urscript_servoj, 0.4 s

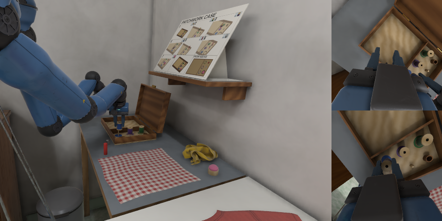R joints -52 47 56 6 -84 -16, 478 338 75, 12 32 -94, 93 -36 0, 28. L joints 38 10 123 4 -98 -5, 472 496 123, 50 28 -82, 50 -86 0, 39. Torso joints 585. Base. Camera 185 -682 420, 47 85 -24, 88 -47 6
servoj([-0.9143, 0.8200, 0.9824, 0.1016, -1.4674, -0.2849]) # right
rq_move(179) # right
servoj([0.6551, 0.1682, 2.1517, 0.0780, -1.7149, -0.0923]) # left
rq_move(148) # left
set_torso([0.585])
set_base([0.000, 0.000, 0.0000])

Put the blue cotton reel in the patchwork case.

servoj([-0.9212, 0.8256, 0.9678, 0.1030, -1.4600, -0.2995]) # right
rq_move(254) # right
set_base([0.000, 0.000, 0.0002])
